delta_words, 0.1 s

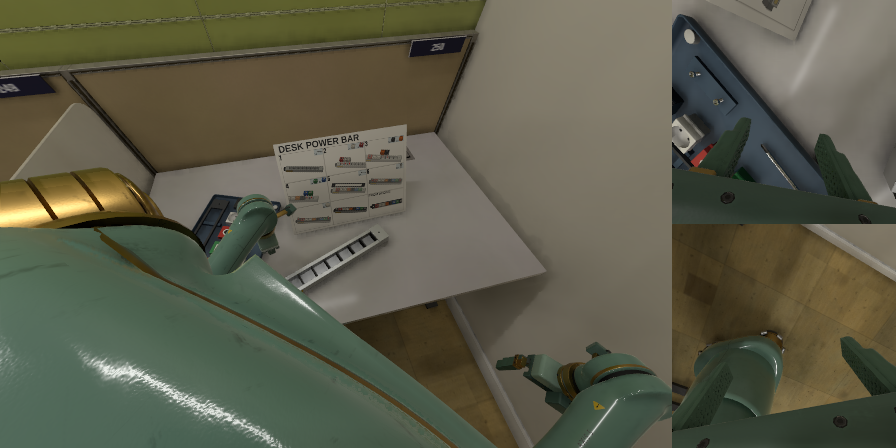R 436 623 -11, 0 100 0, 80 0 -61, 110. L -210 599 349, -17 95 25, 41 30 -87, 66. Base. Head 37 56. Camera 1425, 0 83 56, 100 0 0

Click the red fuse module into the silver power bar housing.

R right 0 L left 38 up 2 away 13 tipnear 2 ccw 14 tipright 5 B500500500
